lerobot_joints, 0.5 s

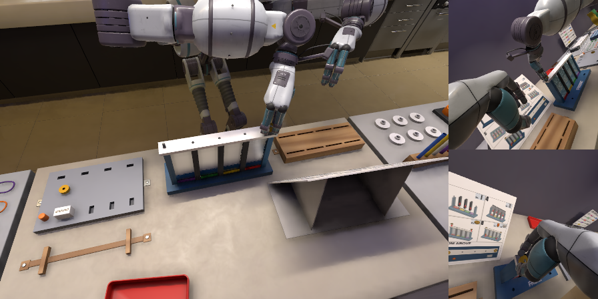R joints -25 147 77 105 79 -103 112, 761 -123 198, 3 -2 -100, 68 -74 3, 18, tips 22 37 152, 31 72 155, 6 78 154. L joints 145 67 -89 125 88 -39 21, 682 124 243, 32 -32 -89, -62 64 -45, 31, tips 21 -32 153, 30 -83 155, 6 -84 155. Torso joints 284. Camera 1136 -459 669, -57 27 -78, 40 91 2
{"right_j1.pos": -24.8, "right_j2.pos": 146.6, "right_j3.pos": 76.9, "right_j4.pos": 105.1, "right_j5.pos": 78.6, "right_j6.pos": -103.4, "right_j7.pos": 112.3, "right_grip.pos": 15, "right_thumb_x.pos": 22.1, "right_thumb_y.pos": 36.7, "right_thumb_z.pos": 152.5, "right_index_x.pos": 31.2, "right_index_y.pos": 72.4, "right_index_z.pos": 154.8, "right_middle_x.pos": 5.6, "right_middle_y.pos": 78.4, "right_middle_z.pos": 154.3, "left_j1.pos": 145.2, "left_j2.pos": 67.1, "left_j3.pos": -89.1, "left_j4.pos": 124.7, "left_j5.pos": 87.7, "left_j6.pos": -39.2, "left_j7.pos": 20.9, "left_grip.pos": 26, "left_thumb_x.pos": 21.2, "left_thumb_y.pos": -32.0, "left_thumb_z.pos": 153.1, "left_index_x.pos": 30.1, "left_index_y.pos": -83.2, "left_index_z.pos": 154.5, "left_middle_x.pos": 5.9, "left_middle_y.pos": -83.7, "left_middle_z.pos": 154.7, "t1.pos": 284.1}

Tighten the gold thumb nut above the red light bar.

{"right_j1.pos": -24.7, "right_j2.pos": 146.6, "right_j3.pos": 76.9, "right_j4.pos": 105.2, "right_j5.pos": 78.8, "right_j6.pos": -103.6, "right_j7.pos": 112.4, "right_grip.pos": 30, "right_thumb_x.pos": 22.1, "right_thumb_y.pos": 27.2, "right_thumb_z.pos": 152.7, "right_index_x.pos": 30.6, "right_index_y.pos": 85.9, "right_index_z.pos": 154.8, "right_middle_x.pos": 5.3, "right_middle_y.pos": 88.6, "right_middle_z.pos": 154.6, "left_j1.pos": 145.2, "left_j2.pos": 67.1, "left_j3.pos": -89.1, "left_j4.pos": 124.7, "left_j5.pos": 87.7, "left_j6.pos": -39.2, "left_j7.pos": 20.9, "left_grip.pos": 26, "left_thumb_x.pos": 21.4, "left_thumb_y.pos": -31.9, "left_thumb_z.pos": 153.2, "left_index_x.pos": 30.1, "left_index_y.pos": -83.3, "left_index_z.pos": 154.5, "left_middle_x.pos": 5.9, "left_middle_y.pos": -83.5, "left_middle_z.pos": 154.7, "t1.pos": 284.1}
